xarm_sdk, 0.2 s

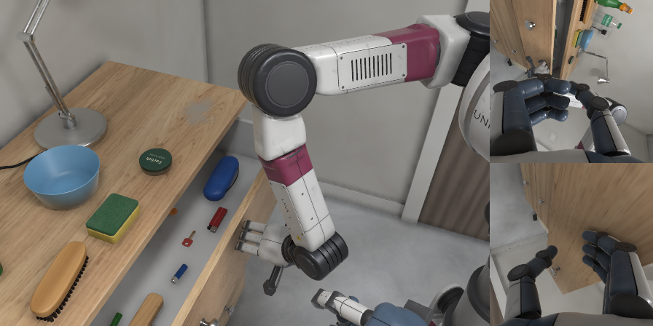R 393 -326 89, 18 -75 -64, 78 -28 55, 39, tips 0 -32 145, 23 25 146, 0 25 146, -23 25 146. L 440 -7 346, 34 -88 -34, 41 -19 89, 0, tips 0 0 145, 23 -11 108, 0 -11 109, -23 -11 108. Camera 675 294 929, -28 -69 -67, -92 38 0
right.set_servo_cartesian([392.8, -325.8, 88.6, 139.2, 32.3, 45.3])
right.set_gripper_position(264)
right.move_thumb(0.0, -31.8, 144.9)
right.move_index(23.0, 25.2, 145.7)
right.move_middle(0.0, 25.1, 146.0)
right.move_ring(-23.0, 25.1, 146.1)
left.set_servo_cartesian([439.7, -7.2, 345.9, 110.8, 17.1, 27.8])
left.set_gripper_position(0)
left.move_thumb(0.0, -0.4, 144.8)
left.move_index(23.0, -11.0, 108.4)
left.move_middle(0.0, -10.5, 108.7)
left.move_ring(-23.0, -11.0, 108.4)

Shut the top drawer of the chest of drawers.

right.set_servo_cartesian([431.9, -366.5, 89.7, 135.2, 28.7, 44.8])
right.set_gripper_position(317)
right.move_thumb(0.0, -31.3, 144.9)
right.move_index(23.0, 33.2, 146.7)
right.move_middle(0.0, 33.1, 147.0)
right.move_ring(-23.0, 33.1, 147.1)
left.set_servo_cartesian([440.6, -8.4, 345.5, 110.8, 17.1, 27.8])
left.move_thumb(0.0, -0.7, 144.3)
left.move_index(23.0, -11.0, 108.8)
left.move_middle(0.0, -11.1, 108.8)
left.move_ring(-23.0, -11.0, 108.8)
